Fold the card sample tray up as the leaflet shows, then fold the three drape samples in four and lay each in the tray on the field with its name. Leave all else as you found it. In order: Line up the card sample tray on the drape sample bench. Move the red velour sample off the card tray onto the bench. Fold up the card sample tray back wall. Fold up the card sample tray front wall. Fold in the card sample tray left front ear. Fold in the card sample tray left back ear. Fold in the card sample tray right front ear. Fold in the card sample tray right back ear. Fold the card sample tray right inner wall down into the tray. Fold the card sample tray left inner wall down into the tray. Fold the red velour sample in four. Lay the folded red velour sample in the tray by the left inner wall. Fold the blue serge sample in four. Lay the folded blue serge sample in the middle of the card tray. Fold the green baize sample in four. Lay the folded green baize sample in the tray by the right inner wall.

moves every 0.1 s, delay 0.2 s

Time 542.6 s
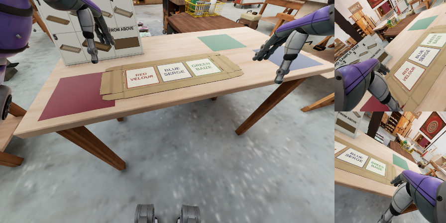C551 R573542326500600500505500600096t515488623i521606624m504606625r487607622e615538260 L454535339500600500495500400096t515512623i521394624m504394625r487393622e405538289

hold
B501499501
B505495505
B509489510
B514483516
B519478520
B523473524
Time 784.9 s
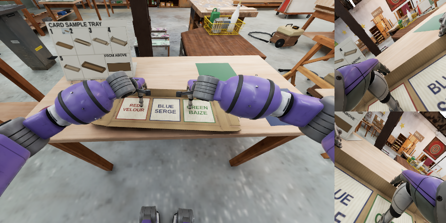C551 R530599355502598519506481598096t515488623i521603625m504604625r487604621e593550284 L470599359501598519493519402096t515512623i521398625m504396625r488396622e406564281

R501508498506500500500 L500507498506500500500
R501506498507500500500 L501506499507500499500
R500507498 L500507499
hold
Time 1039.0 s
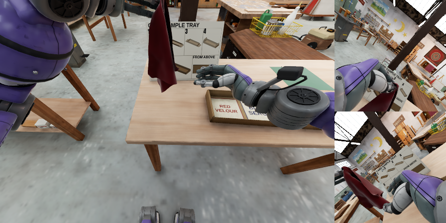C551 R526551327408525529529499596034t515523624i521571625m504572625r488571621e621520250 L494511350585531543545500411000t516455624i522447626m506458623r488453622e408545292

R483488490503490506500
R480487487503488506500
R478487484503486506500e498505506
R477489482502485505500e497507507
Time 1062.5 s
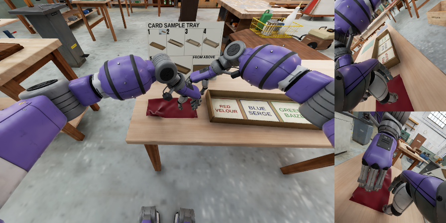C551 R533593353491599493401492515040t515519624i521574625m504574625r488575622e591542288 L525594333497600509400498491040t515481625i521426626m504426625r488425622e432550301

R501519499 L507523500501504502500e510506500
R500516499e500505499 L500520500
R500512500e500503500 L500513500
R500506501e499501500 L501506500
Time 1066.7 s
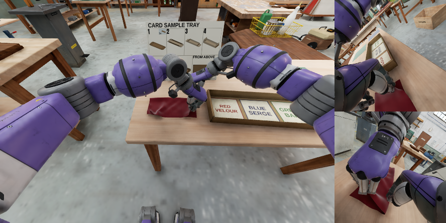C551 R532595353495600492401496514000t513545623i517553626m503547624r488551622e587542291 L530596333496600509400496505000t513460625i522450626m502452625r488453622e440550303

R499505497502500502500t501481501i502515500m499524503r500520501 L505513500500500502500
R499505497501500503500t501478502i502519501m500519501r501515500 L505514501499500503500
R498505497502500502500t501479502i501516500m500512499 L505514501499500503500
R498505498502500502500i500509500m500506499r500507499 L506514500500500503500
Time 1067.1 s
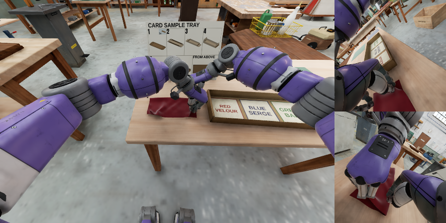C551 R531597353494600494401495513001t514541623i520556625m504559626r487560622e588543289 L531599333495600509400494505000t513460625i522450626m502452625r488453622e442551303

R499504498t500495500m500504500 L504510500
Ri500502500 L502505499
Lt507464482
L500504500499500500500
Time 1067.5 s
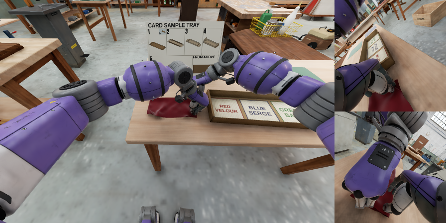C551 R531598352491599496401492513037t515521624i521573626m504573625r488574622e590545288 L533603333491599508401491505000t512460625i522450626m502452625r488455621e446552304

hold
hold
hold
R500504500 L496504500t507466484i497520491m503507496r499497501
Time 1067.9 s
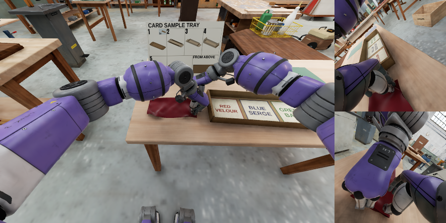C551 R531599352491599496401492513038t515521624i521574626m504573625r488574621e590545288 L533603333491599508401491505000t512460625i522450626m502452625r488455621e446552303

R499507500 L492504500t505481491i499508496m502499498r499491501
R499510500 L490503501t503506499i499489501m501488500r499482502
R499509500 L489503501t504518501i500479500m500478502r499476501
R500508500 L490503501t504523501i499480500m500483502r500481500
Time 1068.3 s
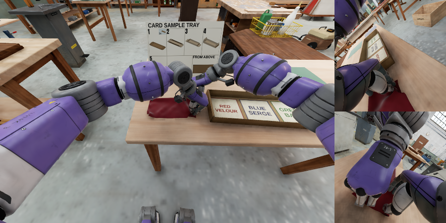C551 R530600352491599496401492513038t515521624i521574626m504573625r488574621e589546288 L532603333491599508401491505000t512458624i522449626m504452624r487452622e445552303

R500506500 L493503501500500500500t501518500i499483499m500487500r501490499
R500505500 L496504500500500497500t500508500i499483499m500490500r501496499e492502498
R500505500 L497505500499500494500t500504500i499485499m500491500e489505496
L497504501499500495500t500503500i500489500m500493500
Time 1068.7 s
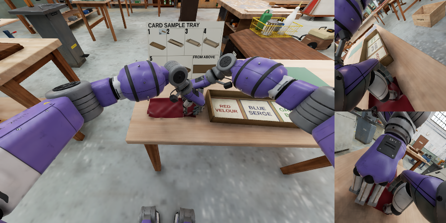C551 R530603352491599496401492513038t515520624i521574626m504573625r488574621e589547288 L529603333492599508400492505032t515478624i521431624m504431625r487428622e441553303

Lm500494501
R500505500500500501500t499500500 Lt500499500i500495501m500497501r500501500
Lt500492499i500503501m500501500
Rt499503500i500496500m500497500r500497500 Lt501483497i500510501m500505500
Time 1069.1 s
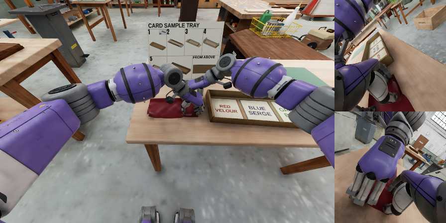C551 R530603352491600496401492513038t516520624i521574626m504573625r488574621e589547288 L529604333498600507400498505043t515480624i520419624m504425624r487427622e439554302

R497505500500500500500t499504500i500494500m500495500r500495500 L497504500500500500500t502474493i500516499m500508499
R494505501i500494500m500495500 L493504500t503473490i500519497m500509498r500501500
R491504501500500500500t500504500i500494500m500495500r500495500e496498503 L490503501t502480492i500517497m500509498r500504500
R491504501t500504500i500494500m500495500r500495500 L490502501t501489496i500511498m500508499r500506500
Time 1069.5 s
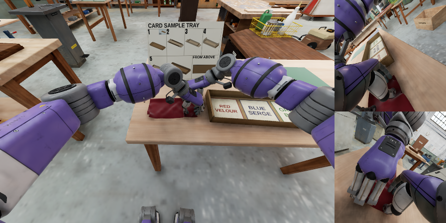C551 R530603352491600496401492514035t515521624i521570626m504570625r488572621e588547288 L529604333499600507400498505021t516463621i520425625m504429624r487427622e439554302

R492503500500500500500t500504500i500494500m500495500r500495500 L491501501i500507498m500506499r500506500
R494503499t500504500i500494500m500495500r500495500 L492501501t501494499i500508498m500506499r500506500
R495503499t500505500i500494500m500495500r500495500 Lt501493498i500509497r500505500
Rt500505500i500493500m500494500r500495500 L498500500t501493497i500510497m500504499r500504500
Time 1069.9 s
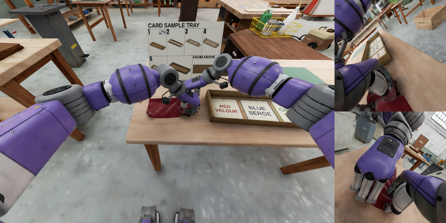C551 R526603352492600496401493514024t515524624i521562626m504563626r488565622e587546290 L524604333498600507400498505000t517446615i520439623m504441622r487434622e435554301

R499503500t500505500i500493500m500494500r500495500 L499501500t501492497i500511497m500504500r500504500
Rt500505500i500493499m500494500r500495500 Li500512497
Rt500505500i500493499m500494500r500495500 Lt501491496m500503500r500502500
Rt500506500i500494499m500494500r500495500 Lt498515508i500499502m500498503r500504500
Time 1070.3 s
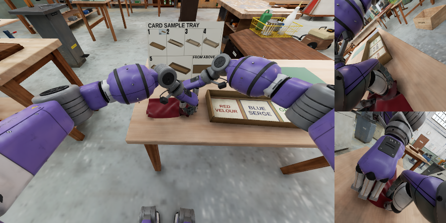C551 R526603352492600496401493514012t515528624i521554626m504556626r488558622e587546290 L524604334498600507400498505000t517445616i521439623m504445622r487440622e435554301

Rt500506500m500494499r500495500 Lt498513508i500500502m500500503r500505500
Rt500507500m500494499r500495500 Li500502501m500501502r500505500
Rt500509498i500497499m500497499r500494500 Lt499501502i500504500m500504500r500505500
Rt502521493i499489495m501494497 Lt500496500i500505500m500505500r500505500
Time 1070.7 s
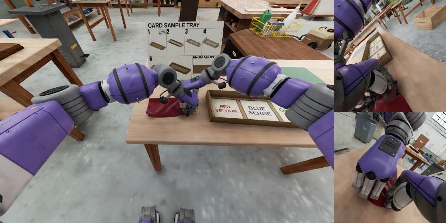C551 R526603352492600496401493514003t515531625i521548625m504551626r488553622e587546290 L524604334498600507400498505000t516454623i521439625m504445625r487443622e435554301

Rt503533486i498482491m501491495 Li500505500m500505500r500505500
Rt504535484i497480490m501489494 Li500505500m500505500r500505500
Li500506500m500505500
Li500506499m500504499
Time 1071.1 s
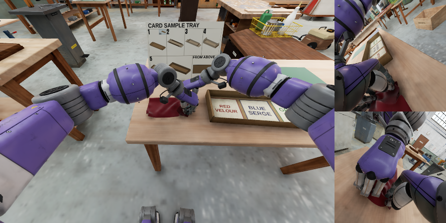C551 R525603352492600496401492514000t515535625i521548625m503548625r488547622e587546290 L524603334499600507400498505000t515456625i521444626m504449626r487450622e435554301

R500504500499500499500 Li500508498
Lt501487496i500508497m501505497
R501501499 L499500500t502475490i499513495m501507496
R501497499 L500496501t504465483i498518491m501510494
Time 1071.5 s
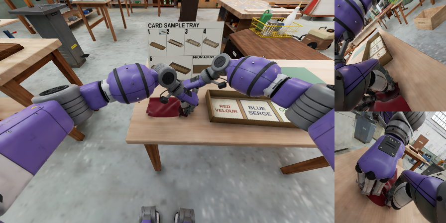C551 R525603352492600496401492514000t516535625i521548625m506548626r488547622e586546290 L524603334498600507400498505000t515457625i521448626m504452626r487453622e435554301

R501493499 L501492501t505466483
R501490500 L502488500
R502489500 L502488499i498521490
R502489500 L502488500
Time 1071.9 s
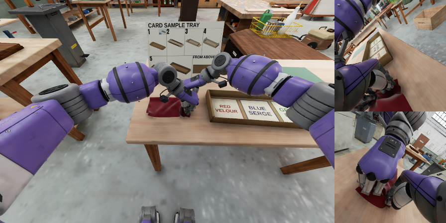C551 R526601352493600496401493514000t515536624i521548625m506548625r488547622e587545290 L524601334498600507400498505000t515451624i521447626m505452625r487453622e435553301

R501492500 L502492500
hold
Lt500503501i500503499m499497500r500496500
Lt500505500
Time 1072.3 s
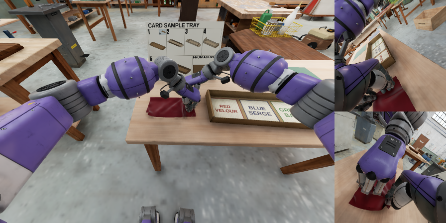C551 R526597352492600496401493514000t515536624i521548625m506548625r488547622e588544290 L525597333498600507400498505000t515452624i521447626m505453625r487453622e435551302

hold
Lt500503500
Lt503477489i498517493m500506497
Lt503474487i498518492m500506496
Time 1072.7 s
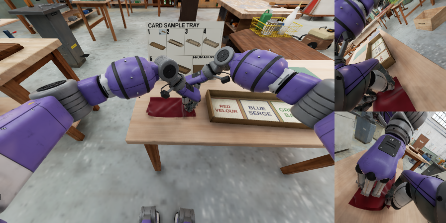C551 R526597352492600496401493514000t515536624i521548625m506548626r488547622e588544290 L525597333498600507400498505000t515455624i521447626m504451625r487449622e435551302

Lt503480491i499515494m500504498
Lt503485493i499514494m501503498
Lt503485493
Li499514494
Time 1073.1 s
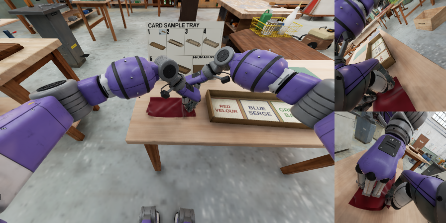C551 R526597352492600496401493514000t515536624i521548625m506548626r488547622e588544290 L525597333498600507400498505000t514452623i522447626m503452624r487449622e435551302

Lt504480491i500517493m500505498
Lt504479490i500518493m500505497
Lt503482491i498516493
Lt502491496i495508497m501502499
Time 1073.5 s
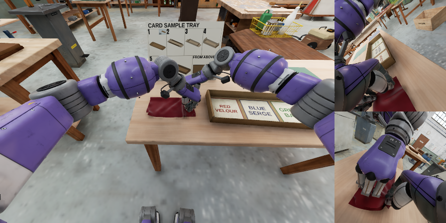C551 R526597352492600496401493514000t515536624i521548625m506548626r488547622e588544290 L525597333498600507400498505000t515451623i524448626m504452624r487449622e435551302

Lt502492496i495505497m501503498
Lt503489495i497509496m501504498
Li498511495
Lt504486493i497512494m501506497
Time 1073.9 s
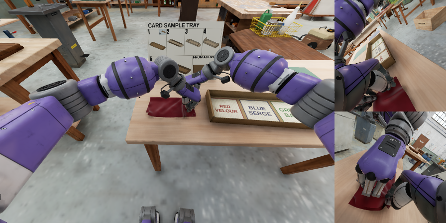C551 R526597352492600496401493514000t515536624i521548625m506548626r488547622e588544290 L525597333498600507400498505000t514445620i522451625m504451624r487449622e435551302

Lt503490495i497510496m501505498
Li498510495
Lt504492496i500510496m502505498
Lt503494497i499509496m501504498
Lt504492495i499510495m501505497
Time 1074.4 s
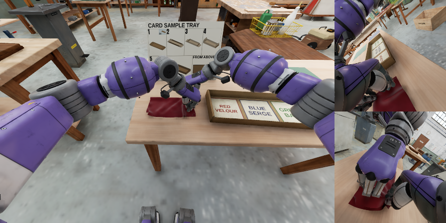C551 R526597352492600496401493514000t515536624i521548625m506548626r488547622e588544290 L525597333498600507400498505000t513445620i521451625m503451625r487449622e435551302

hold
Lt504487494i498512495m501506497
Lt505482490i497515493m501508496
R500498501 L501500500500500501500t504487493i497511495m501504498r500497500
R499494501498500501500 L503500500500500503500t501511502i498494500m500487502r499488501
R497491501497500501500 L505500501499500504500t500540506i501472503m500474503r500471501
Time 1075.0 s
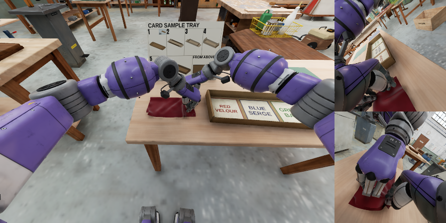C551 R526597352493600496401493514000t515536624i521548625m506548626r488547622e588544290 L525597333498600507400497505000t514444620i522453624m503452624r487448622e436551302

R497491501496500500500 L505501501499500504500t500546506i501466502m499464502r500469500
R497491501497499500500 L505501500499500504500i501469503m500470502
R497492501497499500500 L505501501500499504500t502524500i498481499m501485499r501490498
R497492501497500501500 L505501501499499505500
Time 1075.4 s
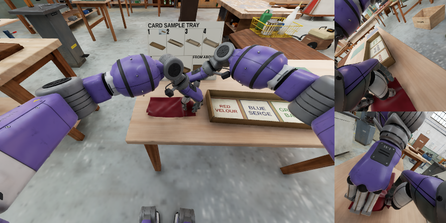C551 R525593352492599491401493513000t515536624i521548625m506548625r488547622e586542291 L526598334492599506400492505049t514484625i523422627m503418627r487416622e440550303

R497491501496500501500 L505501500499500505500m501498499
R498491502496500500500 L505501500499500504500
R497491502497500500500 L505501500500500504500
R498494501498500500500 L504501500500500503500
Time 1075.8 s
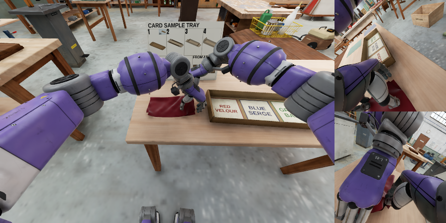C551 R524590353491599486401493514000t515536624i521548625m506548625r488547622e583541293 L528598334485599505401485505064t515493625i521414626m504414625r488413621e445548304

R499497500 L503500500500500502500
R500499500499500500500
hold
hold
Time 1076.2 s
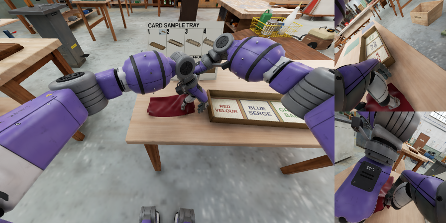C551 R523588353491598484401493514000t515536624i521548625m506548625r488547622e582540294 L529598334482598504402482505064t515493625i521413626m504414625r488413621e447547305

hold
hold
hold
R500500501496500501500 L499503505501500502500
R500500502493499501500 L499506509502500504500
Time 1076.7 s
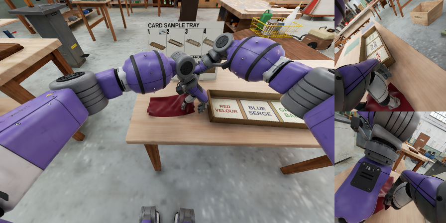C551 R523588353491598484401493514000t515536624i521548625m506548625r488547622e581540294 L529598334482598505402482505064t515493625i521413626m504414625r488413621e447547305

R499500502490499501500 L499507511502501505500
R499499502491499501500 L498507510502501504500
R499499501494500501500 L496504506
R500499500498500500500 L493502502501500501500
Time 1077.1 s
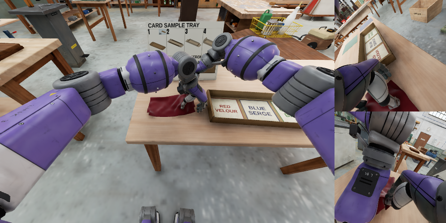C551 R523588353489596473401493514000t515536624i521548625m506548625r488547622e574540297 L529600337477597507403477505064t515493625i521413626m504414625r488413621e451547305

L492500500
L492501500
L491501500e491497500
L491501500
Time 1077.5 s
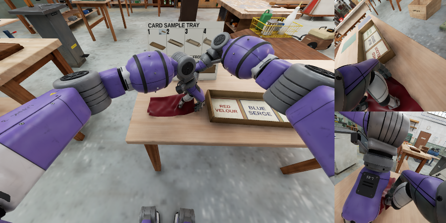C551 R523587353489595470401493513000t515536624i521548625m506548625r488547622e573540298 L527601338476597508403475505064t515493625i521413626m504414625r488413621e449547305

L491501500i501501500
L492502500
L495502500i500502500
L498501500
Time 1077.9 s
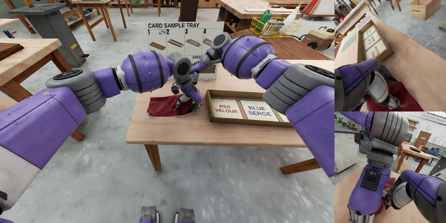C551 R523588353489595470401493513000t515536624i521548625m506548625r488547622e573540298 L523601339476597508403476505065t515493624i521413626m504414625r488413621e445546305

hold
hold
hold
hold
hold
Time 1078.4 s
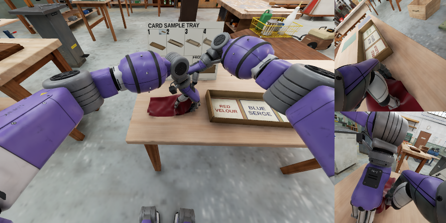C551 R523588353489595470401493513000t515536624i521548625m506548625r488547622e573540298 L522601338476597508403476505064t515493624i521414625m504414625r488413621e445546305

Li500502499
L500501500500500500500t500497500i500503500m500503501r500503500
R499502501498500500500 L501501500499500497500t500492500i500506500m500508500r500509500
R498503501496500501500 L502501500498500493500t500489500i500506500m500510500r500511500
R497503501495500501500 L503501500497499491500t500496500i500505500m500505500r500505500
R497503501496500500500 L503501500497499490500t500497500i500505500m500503500r500503500
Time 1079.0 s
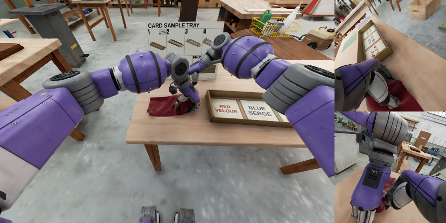C551 R523588353489594469401493514000t515536624i521548625m506548625r488547622e570540298 L522602338479597507402478505054t515488625i521418625m504419625r488419621e443548305

R498502500497499500500 L502503500498500491500t500496500i500503500r500504500
L500504501499500492500t501483497i500508499m500505499r500505500
R500500500500500500500 L499506501499500493500t502473493i500514497m500509498r500505500
L499505501499500493500t501481495i500512498m500508498r500505500
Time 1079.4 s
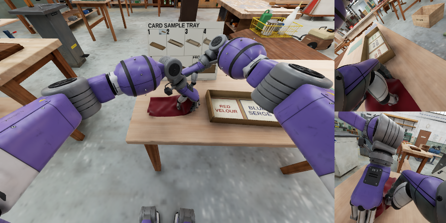C551 R522589353488592463401493513000t515536624i521548625m506548625r488547622e565540300 L524603338492600503400492505043t515482625i521424625m504424625r488425621e440552303

L499504500t500495499i500505500m500506500r500506500
Lt499505503i500500501r500506500
Lt499507503i500499501m500502501r500506500
Lt499506502i500498501
